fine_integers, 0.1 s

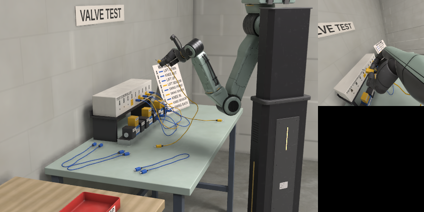R 326 410 433, 56 59 -58, 78 -61 14, 1, tips 20 42 128, 24 69 132, 8 54 76, -13 52 67. Base. Camera -1643 1250 748, 89 -38 -24, -39 -92 -1
32560,40979,43267,-22545,-12066,-12590,60,1988,4163,12804,2414,6888,13195,845,5378,7576,-1342,5217,6684,0,0,0

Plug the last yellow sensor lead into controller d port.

32368,40811,50066,-22307,-10861,-14518,0,2441,6048,11812,2859,4977,11980,843,5376,7585,-1339,5220,6676,3,-1,0
